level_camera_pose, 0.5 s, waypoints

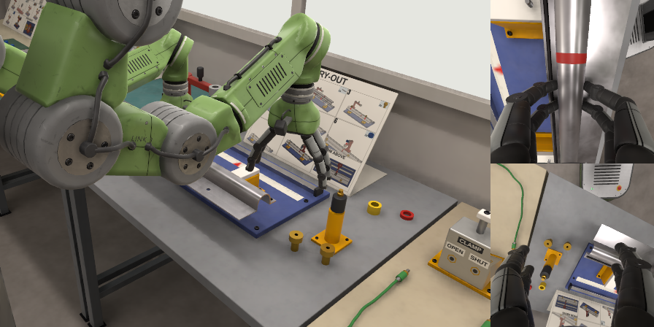R 107 460 801, 0 100 0, -93 0 37, 126, tips 18 -74 147, 18 74 147, -18 74 147, -18 -74 147. L -147 560 1066, 0 100 0, -72 0 -69, 33, tips 18 22 146, 18 -28 146, -18 -28 146, -18 22 146. Base. Camera 693, 2 49 87, 100 -5 0
R527615450500600500407500537126t500500500i500500500m500500500r500500500 L463640516500600500428500431033t500500500i500500500m500500500r500500500 B500500500

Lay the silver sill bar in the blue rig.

L463639516500600500427500431019t500471486i500544478m500543478r500458477 B600497500
